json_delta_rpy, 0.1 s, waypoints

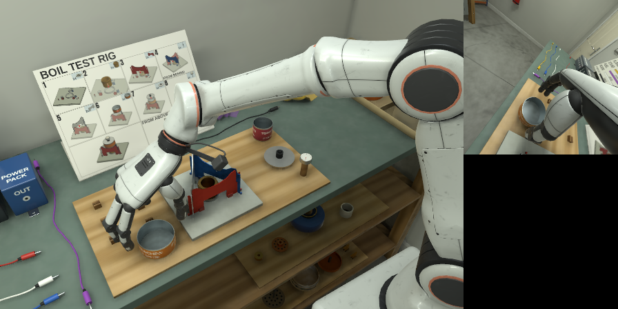R 466 404 937, -1 0 -100, -6 100 0, 106, tips 21 2 177, 33 130 178, 9 130 178, -14 57 93, -31 55 85. Base. Camera -64 503 1629, 64 -35 -68, -49 -87 0

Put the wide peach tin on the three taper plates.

{"arm": {"position": {"x": 0.0, "y": 0.0, "z": -4.0}, "rotation": {"roll": -0.1, "pitch": -0.4, "yaw": -0.3}, "thumb": {"thumb_x": 0.1, "thumb_y": 0.1, "thumb_z": 0.0}, "index": {"index_x": 0.0, "index_y": 0.2, "index_z": 0.0}, "middle": {"middle_x": 0.0, "middle_y": 0.2, "middle_z": 0.0}, "ring": {"ring_x": -0.1, "ring_y": 0.2, "ring_z": -0.4}, "little": {"little_x": 0.5, "little_y": 0.6, "little_z": -0.5}}, "base": {"forward": 0.0, "left": 0.2, "turn_left": 0.0}}
